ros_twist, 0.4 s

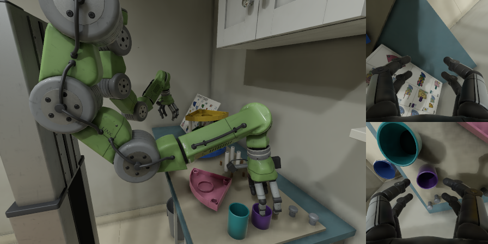R 493 -221 98, 19 -7 -98, 34 94 0, 66, tips 19 -41 147, 18 41 146, -18 40 147, -18 -40 147. L 357 527 168, 16 14 -98, -66 75 0, 66, tips 18 41 147, 18 -41 147, -18 -41 147, -18 41 147. Base. Camera 147 -586 478, 25 92 -29, 96 -26 0

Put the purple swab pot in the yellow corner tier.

right_twist: {linear: {x: 0.002, y: 0.002, z: -0.012}, angular: {x: 0.00, y: 0.00, z: 0.00}}
right_gripper: {position: 0.067}
right_thumb: {thumb_x: 0.000, thumb_y: 0.000, thumb_z: 0.000}
right_index: {index_x: 0.000, index_y: 0.000, index_z: 0.000}
right_middle: {middle_x: 0.000, middle_y: 0.000, middle_z: 0.000}
right_ring: {ring_x: 0.000, ring_y: 0.000, ring_z: 0.000}
left_twist: {linear: {x: 0.000, y: 0.000, z: 0.000}, angular: {x: 0.00, y: 0.00, z: 0.00}}
left_gripper: {position: 0.066}
left_thumb: {thumb_x: 0.000, thumb_y: 0.000, thumb_z: 0.000}
left_index: {index_x: 0.000, index_y: 0.000, index_z: 0.000}
left_middle: {middle_x: 0.000, middle_y: 0.000, middle_z: 0.000}
left_ring: {ring_x: 0.000, ring_y: 0.000, ring_z: 0.000}
cmd_vel: {linear: {x: 0.000, y: 0.000}, angular: {z: 0.000}}
